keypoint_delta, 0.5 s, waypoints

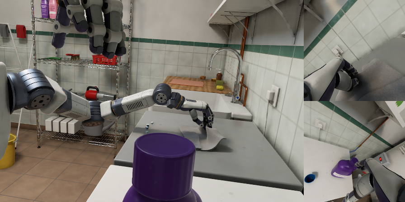R -85 8 315, 0 100 0, 77 0 -63, 96, tips 15 -12 123, 21 106 124, 4 106 125, -13 107 122, -28 104 102. L 244 320 932, 51 86 -1, -86 51 2, 1, tips 16 -40 123, 22 -56 126, 4 -55 126, -13 -48 122, -28 -50 109. Base. Camera 1228, 2 24 97, 100 -7 0

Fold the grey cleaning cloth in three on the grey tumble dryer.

R500500500 L498500500506498499498502500t501481492i499515494m501507497r500500500l500501500 B500500500
